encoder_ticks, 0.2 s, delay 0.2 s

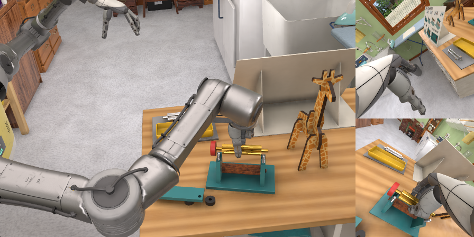R joints 72 43 -51 78 93 -70 -24, 761 -124 110, 0 0 -100, 36 93 0, 22, tips 15 31 134, 25 69 135, 6 69 135, -11 47 60. L joints 15 82 22 130 82 -96 40, 490 464 266, 0 0 -100, -100 0 0, 104, tips 9 10 133, 25 -112 135, 6 -113 135, -11 -113 131. Torso joints 641. Camera 510 -903 758, 10 83 -55, 98 -17 -8
2869,2534,1472,2935,3105,1256,1774,22,15,31,134,25,69,135,6,69,135,-11,47,60,2221,2979,2302,3522,2982,958,2502,104,9,10,133,25,-112,135,6,-113,135,-11,-113,131,641

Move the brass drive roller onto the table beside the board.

2877,2537,1476,2937,3109,1247,1780,7,15,55,126,24,55,131,6,58,131,-11,47,60,2220,2979,2303,3522,2982,958,2502,104,9,10,133,25,-112,135,6,-113,135,-11,-113,131,641
